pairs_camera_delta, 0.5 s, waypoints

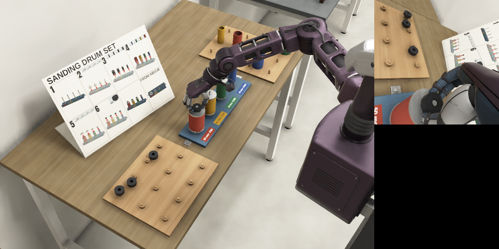R 33 -59 1381, 1 66 75, -98 17 -14, 24, tips 13 20 104, 20 57 105, 5 57 105, -8 34 50, -18 34 45. Base. Camera 1107, 0 -67 -74

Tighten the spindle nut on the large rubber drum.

position x=+0 y=+1 z=+0 rotation rx=-0.3 ry=+29.2 rz=+32.8 grip=-15 thumb thumb_x=+2 thumb_y=+21 thumb_z=-6 index index_x=-1 index_y=-11 index_z=-3 middle middle_x=+0 middle_y=-10 middle_z=-4 ring ring_x=+0 ring_y=+1 ring_z=-3 little little_x=+0 little_y=+1 little_z=-3 | base forward=+0 left=+0 turn_left=+0.0
